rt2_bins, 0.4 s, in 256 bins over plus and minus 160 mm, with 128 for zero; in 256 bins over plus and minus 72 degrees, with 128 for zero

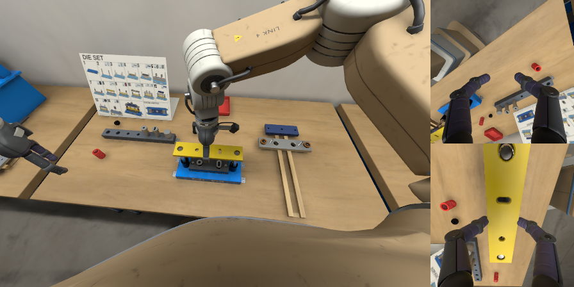R 346 -24 168, 0 1 -100, -97 24 1, 49, tips 0 -32 146, 0 33 146. L 327 399 235, 0 0 -100, 71 71 0, 44, tips 0 31 146, 0 -30 146. Base. Head -9 56. Camera 90 -8 597, 54 -9 -83, -15 -99 0

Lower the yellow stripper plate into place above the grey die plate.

0 128 127 117 128 128 128 186 128 128 128 128 128 128 128 128 128 128 128 128 166 128 128 128 128 128 128 128 128 128 128 128
